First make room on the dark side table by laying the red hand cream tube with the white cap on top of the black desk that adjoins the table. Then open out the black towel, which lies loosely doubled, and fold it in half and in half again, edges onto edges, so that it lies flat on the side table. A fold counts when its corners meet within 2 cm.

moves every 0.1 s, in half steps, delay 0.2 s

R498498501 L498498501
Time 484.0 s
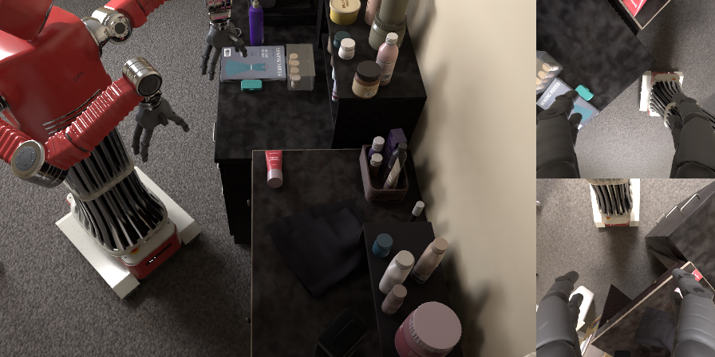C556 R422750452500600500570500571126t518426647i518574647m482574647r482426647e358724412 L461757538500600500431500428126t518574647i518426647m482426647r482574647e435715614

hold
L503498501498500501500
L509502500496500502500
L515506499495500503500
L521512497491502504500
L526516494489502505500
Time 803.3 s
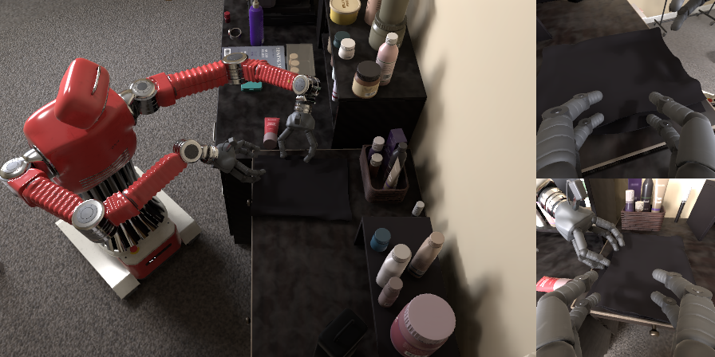C556 R487800467585550516518500402076t518454647i518546647m482546647r482454647e374784406 L520814485484567427404508528065t519540647i518460646m482460647r482540646e467798576

L498504501
hold
Lm500501500
hold
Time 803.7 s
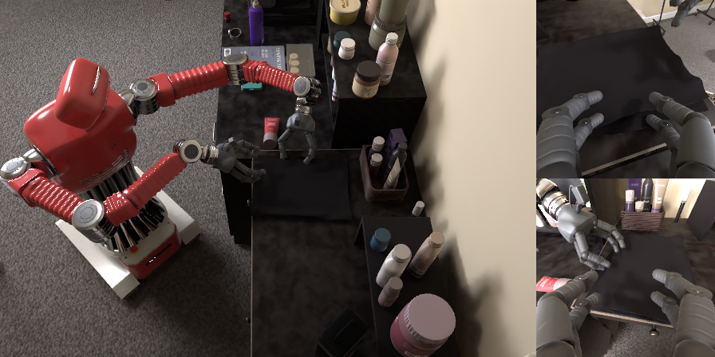C556 R487800467585550516518500402076t518454647i518546647m482546647r482454647e374784406 L520815484484567427404508528065t519540647i518460646m482459647r482539646e467799576

Lr500502501
Lt500501500i500499500m500499500r500503501
L501502502r500504501
L501504502499498498500t500502500
L503504501t500502500i500498500m500498500r500506501
L503504501500498500500
L503504501500498500500t500502500i500497500m500496500r500507500
Li500499500m500497500
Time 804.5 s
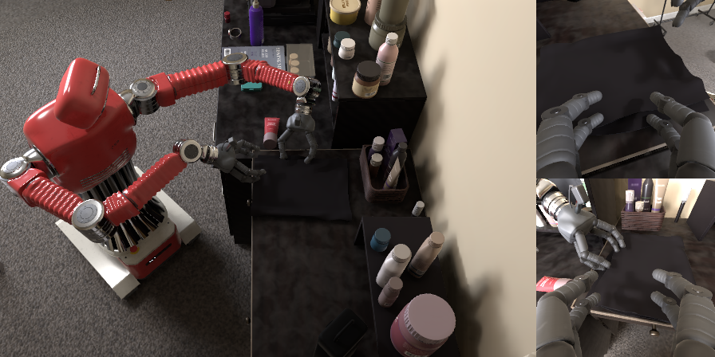C556 R486800467585550516518500402076t518454647i518546647m482546647r482454647e374784406 L520815484485567427404508527068t519542646i518458646m482459647r482541647e467799576

L502504499501496497500t500502500i500497500m500495500r500508500
L503504501i500499500m500497500
L501504502500498500500t500503500i500497500m500495500r500509500
L501506502500498500500t500502500m500498500r500509500
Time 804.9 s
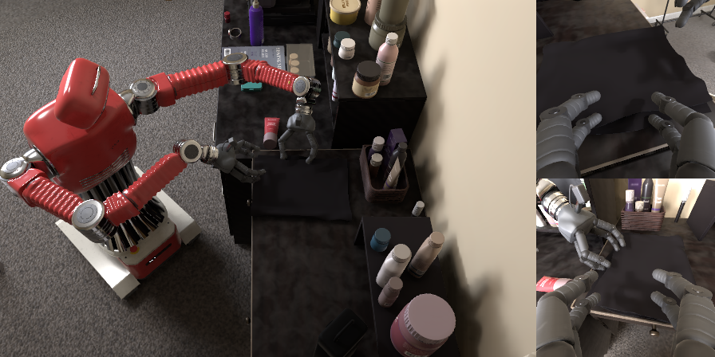C556 R486800467585550516518500402076t518454647i518546647m482546647r482454647e375784406 L521815484486567427404508525072t519544646i518456646m482455647r482543646e467799576

Lm500499500r500509500
Lr500509500
Lr500509500
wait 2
L500506500501500502500m500501500
L500506500502500504500t500501500i500499500m500499500r500509500
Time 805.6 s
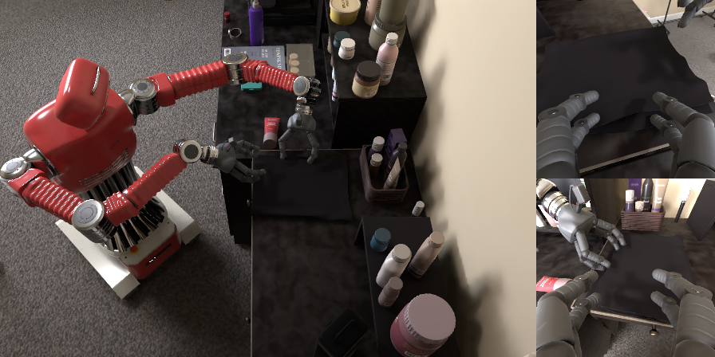C556 R486800467585550516518500402076t518454647i518546647m482546647r482454647e374784406 L521815485487567427403507524076t519546647i518454646m482453647r482546646e467799576

L500506500m500499500
L500506500500498500500t500502500i500498500m500498500r500509500
L502506499m500497500r500509500
L502506499502498499500r500509500
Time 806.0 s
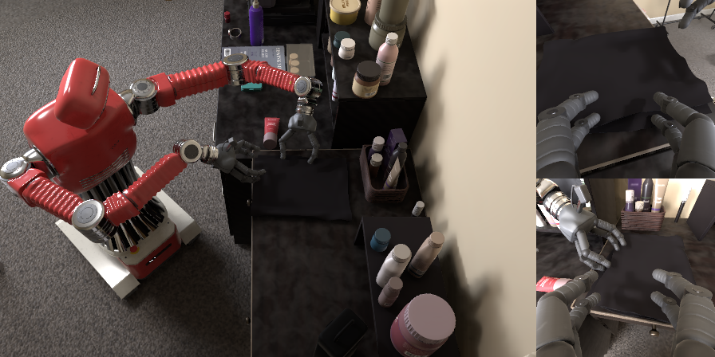C556 R486800467585550516518500402076t518454647i518546647m482546647r482454647e375784406 L521815484485567427403505524077t519547647i518454646m482454647r482548646e467799575

L502506499502498499500t500502500i500498500m500495500r500510500
L503506501r500509500
L503504501500498500500t500502500i500497500m500494500r500509500
Li500498500m500494499
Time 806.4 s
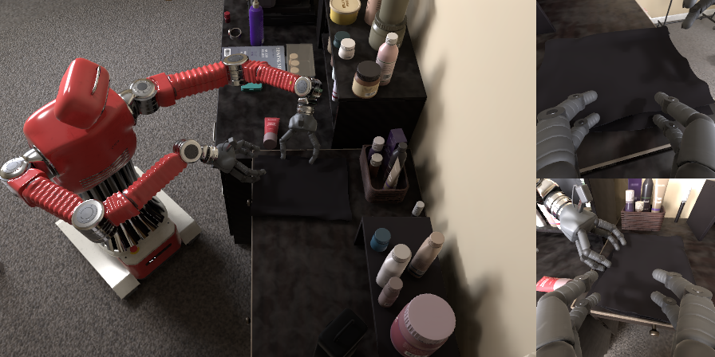C556 R486800467585550516518500402076t518454647i518546647m482546647r482454647e374784406 L522815484486567427403504523081t519549647i518452646m482453647r482551647e467799575

L503506501499498498500t500502500i500498500m500493499r500509499
hold
Lm500495500
L501504502502498499500i500499500r500506499
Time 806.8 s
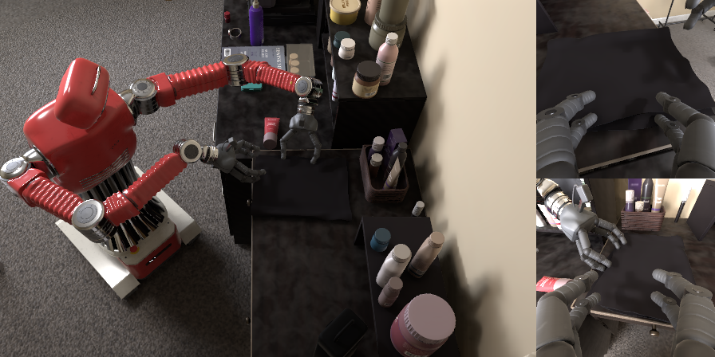C556 R486800467585550516518500402076t518454647i518546647m482546647r482454647e375784406 L523815484486566427403504522085t519550647i518450646m482448646r482553647e468799575

hold
Lm500499500r500505500
Lr500504500
Lm500499500r500503500
L499504503499500498500m500500501
L496502502499500494500m500501500r500502500
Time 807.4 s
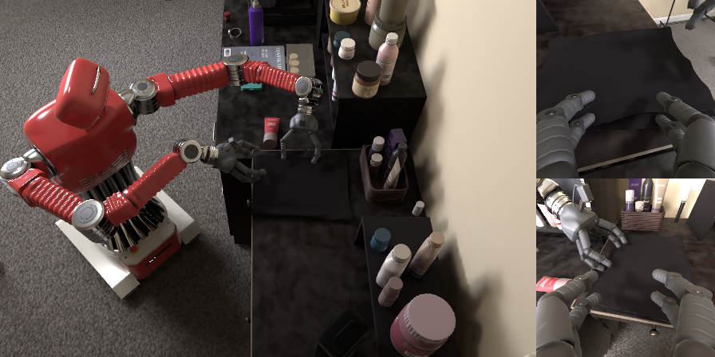C556 R486800467585550516518500402076t518454647i518546647m482546647r482454647e375784406 L523815484487567427402504521086t519551647i518449647m482446646r482554647e468799575

L495500503498500487500
L495498503498500486500m500501500r500501500
L497496504498500486500m500501500
L498488501498500492500m500501500r500501500
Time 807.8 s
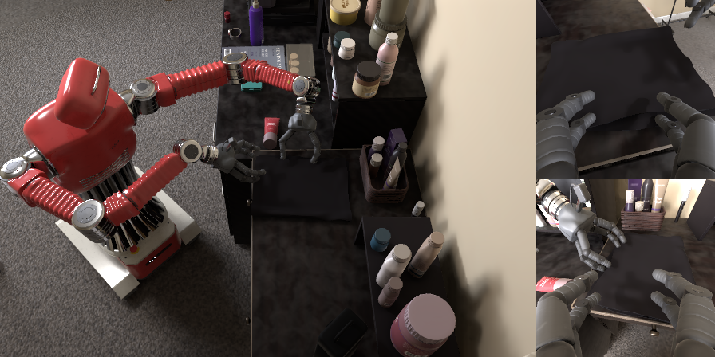C556 R486800467585550516518500402076t518454647i518546647m482546647r482454647e374784406 L522815484490567426403509521086t519551647i518449647m482447647r482554646e467799577

L497480499499500498500
L498472496501500502500m500501500r500499500
L498468496501500502500r500498500
L499468498500500504500
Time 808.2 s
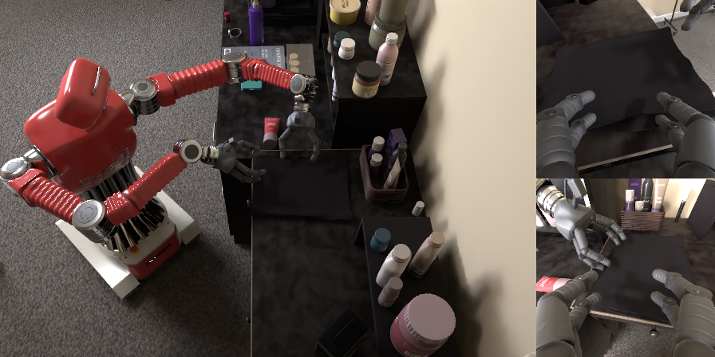C556 R487800467585550516518500402076t518454647i518546647m482546647r482454647e375784406 L522812484493566426403513521086t519551647i518449647m482448647r482554646e466798578

L500472500r500498500
L499482498501500502500
hold
hold
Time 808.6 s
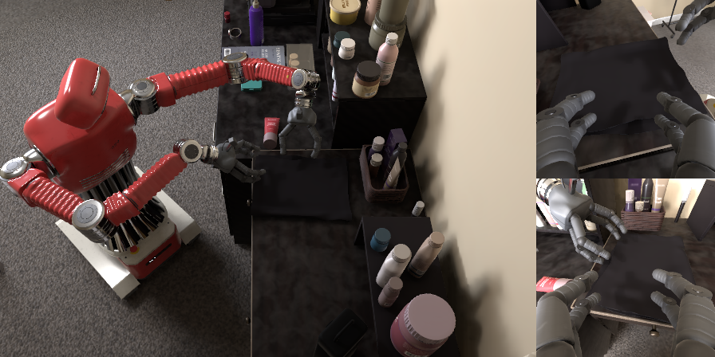C556 R487800467585550516518500402076t518454647i518546647m482546647r482454647e374784406 L522806484491567426403510521086t519551647i518449647m482448647r482552646e467797575

hold
L498496501
hold
R499498494t500501500i500498500m500499500r500502500 L494494501498492501500i500501500m500501500r500498500
R500498480500502500500t500505500i500493500m500493500r500507500 L484492499500480504500t500496500i500507500m500507500r500493500
R500498471500504500500t500501500i500499500m500499500r500501500 L474490497498472505500t500499500i500502500m500501500r500498500
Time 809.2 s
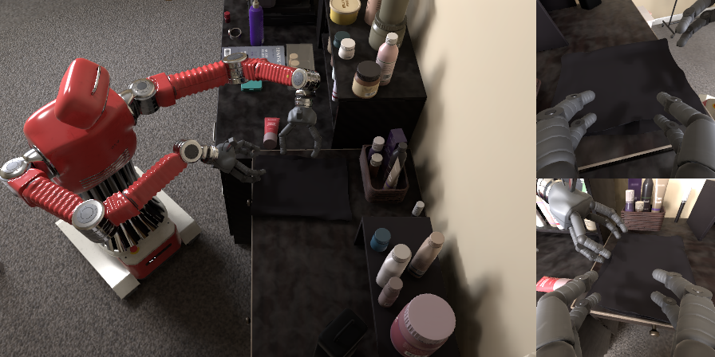C556 R487800467585550516518500402076t518454647i518546647m482546647r482454647e374784406 L522806483492567426402510520086t519551647i518449647m482448647r482552646e468797574

R501500469500506500500i500499500m500499500r500501500 L471490496498468505500t500499500i500501500m500501500r500499500
R503500470500506500500t500506499i500491499m500491499r500509499 L470492497499468507500t500494500i500509500m500509500r500490500
R502498468500506500500t500501500i500498500m500499500r500502500 L469490495496468506500t500501500i500502500m500502500r500498500
R502498471500504500500t500504500i500497500m500496500r500503500 L471490496496468506500t500498500i500503500m500504500r500497500
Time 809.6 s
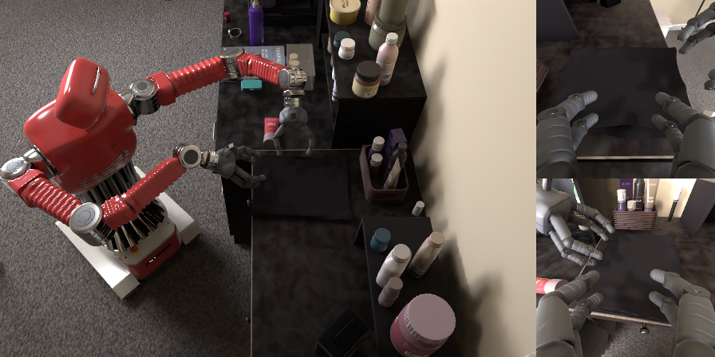C556 R487801461586550513515500401071t518456647i518543647m482543647r482457647e373784404 L517805483505566425400506498082t519550647i518452647m482451647r482548646e464797582

R502498471500504500500t500503500i500496500m500496500r500504500 L472490498497468508500i500502500m500503500r500498500
R503498470500506500500t500509499i500488499m500488499r500511499 L471494496498470505500t500492500i500512499m500512499r500488499
R503498470t500502500i500498500m500498500r500502500 L469502495499474503500t500499500i500501500m500501500r500499500
R501502475500504500500t500502500i500498500m500498500r500502500 L470508497498476501500t500498500i500500501m500501500r500500501
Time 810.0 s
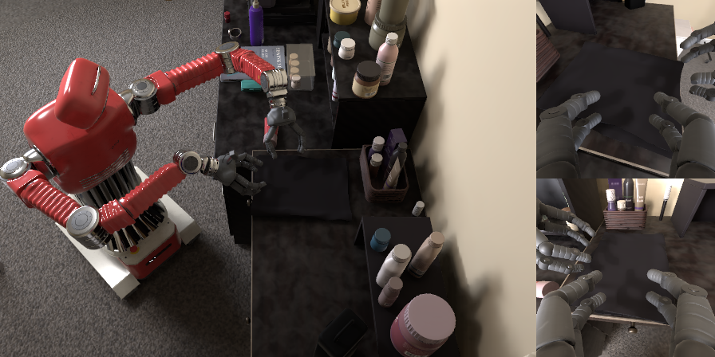C556 R488801454586550510512500401060t518461647i518537646m482537647r482463646e371785401 L512803481520565427404501474074t519547647i518457647m482457647r482543646e460796588

R502508481t500499501i500505501m500504501r500496501 L471510496499476498500t500499500i500498500m500499500r500501500
R502510490i500503500m500503500 L473510495499476498500t500493499i500509499m500509499r500491499
R500510491 L471510496500476500500t500499500i500501500m500501500r500499500
R499510489 L469510495500476500500t500497500i500501500m500500501r500500501
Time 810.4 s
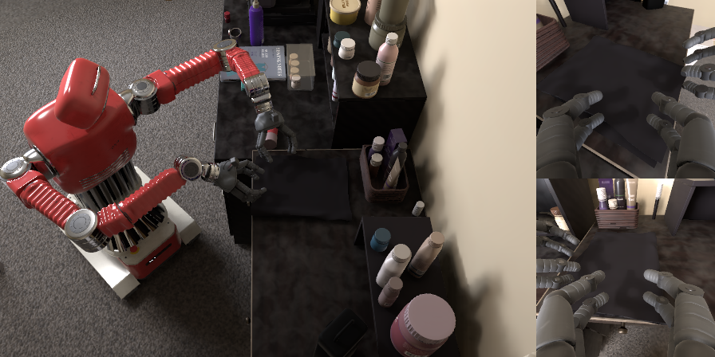C556 R489802449586550508509500400054t518464647i518535647m482535647r482465647e370786400 L506806480534565432410501456067t519543647i518460647m482460646r482540647e458796592

R499510489r500499500 L469510495498476501500t500498500i500497500r500503500
R501510488 L470510497498478501500t500496500i500501500m500501500r500499500
R502510490 L470510497500476500500i500506499m500507499r500493499
R500508491 L476506496500482500500t500499500i500501500m500501499r500499500
